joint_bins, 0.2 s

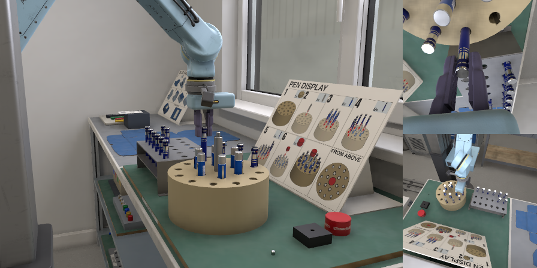R joints 66 30 -13 106 -5 53 -99, 182 -471 179, 0 0 -100, -1 100 0, 14. Torso joints 525. Camera -627 -163 350, 92 -35 -20, -36 -93 0

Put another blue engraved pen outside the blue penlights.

127 130 126 129 131 125 127 32 128
